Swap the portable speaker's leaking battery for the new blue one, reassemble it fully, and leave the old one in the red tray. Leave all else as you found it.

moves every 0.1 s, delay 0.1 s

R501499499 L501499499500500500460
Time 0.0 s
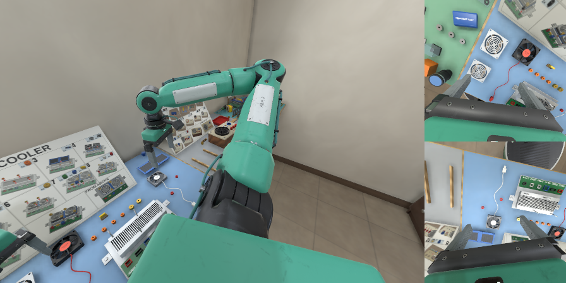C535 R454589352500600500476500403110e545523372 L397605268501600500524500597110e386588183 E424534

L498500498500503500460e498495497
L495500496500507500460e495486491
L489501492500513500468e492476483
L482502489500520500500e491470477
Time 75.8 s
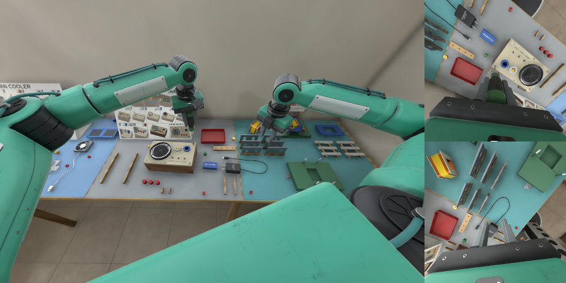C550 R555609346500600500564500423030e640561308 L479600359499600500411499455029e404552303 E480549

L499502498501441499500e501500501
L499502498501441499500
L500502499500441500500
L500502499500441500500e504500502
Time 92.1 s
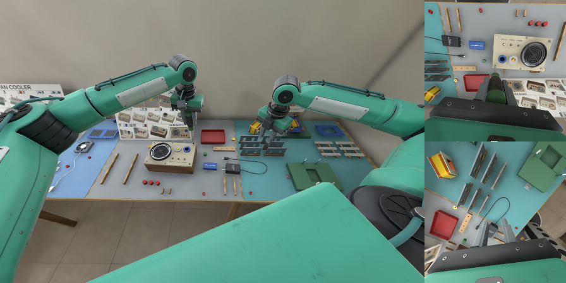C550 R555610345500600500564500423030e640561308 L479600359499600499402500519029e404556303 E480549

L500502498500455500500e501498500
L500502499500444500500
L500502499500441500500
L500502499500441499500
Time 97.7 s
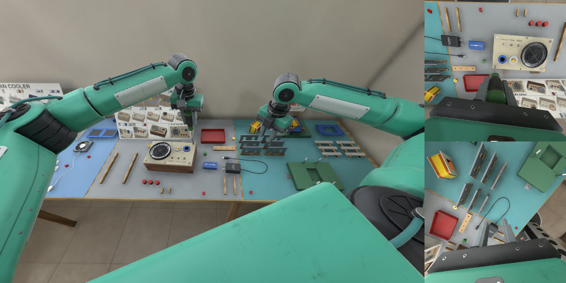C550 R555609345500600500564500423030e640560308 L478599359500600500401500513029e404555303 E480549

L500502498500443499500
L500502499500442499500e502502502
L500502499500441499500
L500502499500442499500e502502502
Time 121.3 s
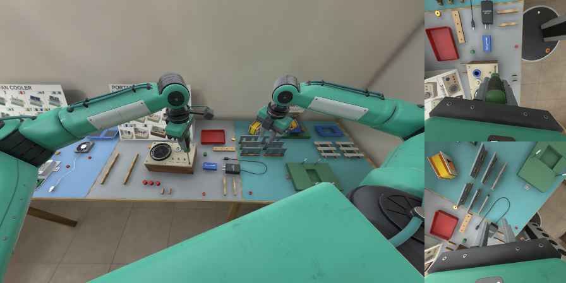C550 R555610346500600500564500423030e640561308 L477601333501600500482501402029e390561297 E480549

L499503499500443499500
L499503499500442499500
L499503499500441499500
L499503499500442499500e502501501
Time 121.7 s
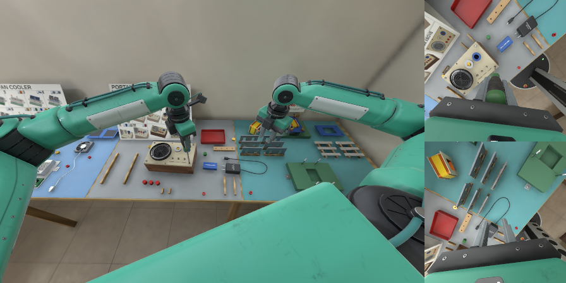C550 R555610346500600500564500423030e640561308 L477600333501600502563501423029e390560297 E480549

L499503499500442499500
L499503499500441499500
L499503499500441499500
L498503498500442499500e500500500
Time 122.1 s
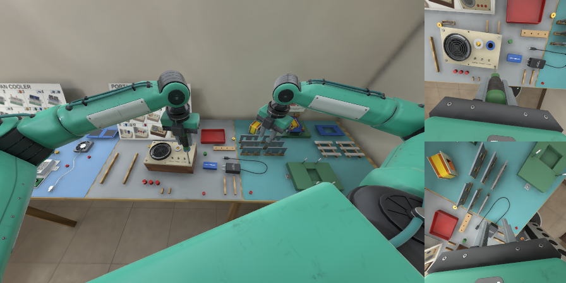C550 R555609346500600500564500423030e640561308 L476600333499600502600501498029e391560297 E480549

L498503498500442499500
L499503498500441499500
L499502498500446499500
L499496498500467499500
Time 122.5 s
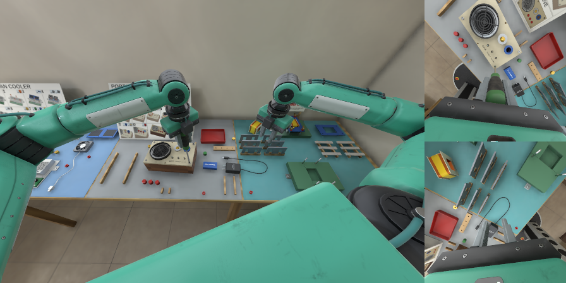C550 R555609346500600500564500423030e640561309 L476599333499600501566500575029e391559297 E480549

L499491498500493499500
L500491499500523500500
L500495499500546501500
L500498499500555500500e500497500
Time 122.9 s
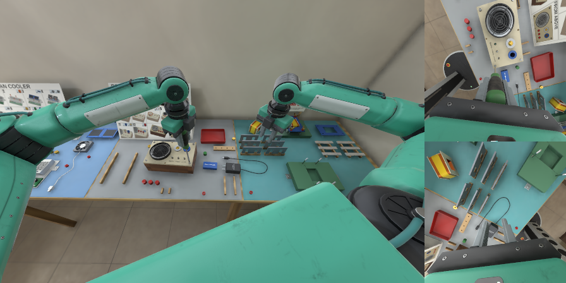C550 R555609345500600500564500423030e640560308 L476597333499600501556500583029e391559297 E480549

L500499499500557500500
L500499499500557500500
L501499498499558501500
L500499498499557501500
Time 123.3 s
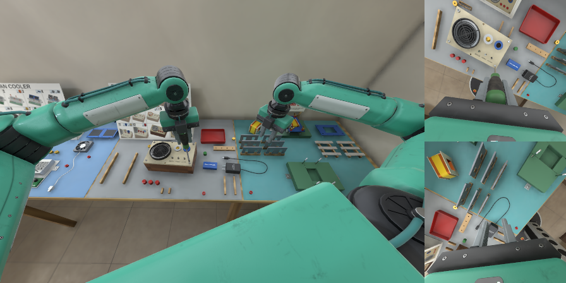C550 R555609345500600500564500423030e640560308 L476597333500600502599500514029e391558297 E480549

L500499498500558500500
L500499498500557500500
L500499498500557500500e500498500
L500499498500557501500
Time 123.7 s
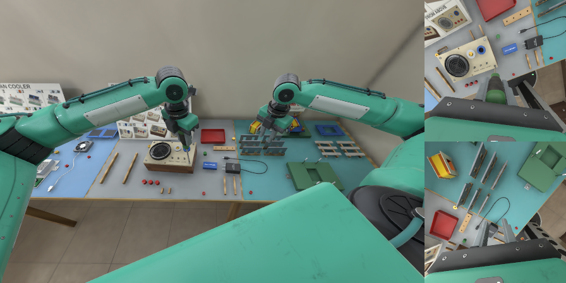C550 R555609345500600500564500423030e640561308 L477597333501600501575500434029e391559297 E480549

L499499498500558501500
L500499498500558500500
L499499498500558500500
L499499498500557500500
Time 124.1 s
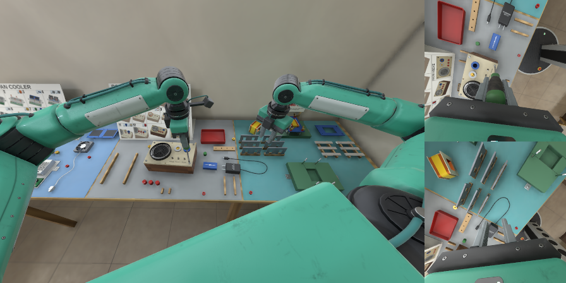C550 R555609345500600500564500423030e640561308 L477597332501600500499500400029e391560297 E480549

L499499498500557500500
L499499498500558500500
L499499498500558501500e502499501
L499499498500558501500e499490500
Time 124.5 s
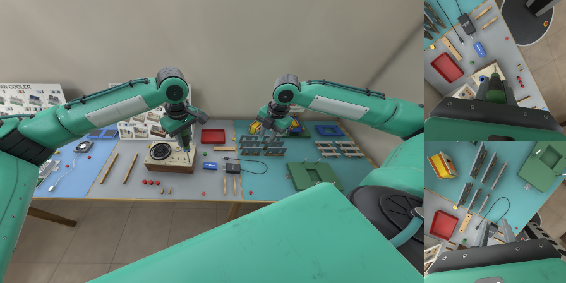C550 R555609345500600500564500423030e640561308 L477598332501600499424500435029e391561297 E480549

L498500498500557500500e498483500
L498500498499557500500
L498500499500553500500e499497499
L499500499500534500500
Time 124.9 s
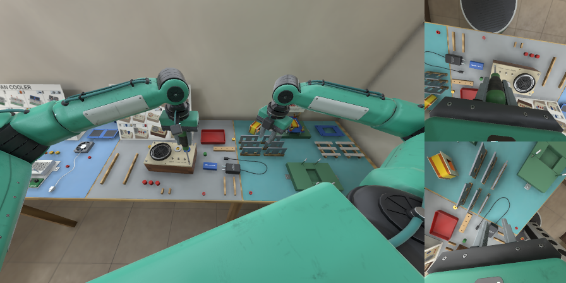C550 R555610345500600500564500423030e640561308 L476599332499600499403500525029e390557297 E480549

hold
L500498499500502500500
hold
hold
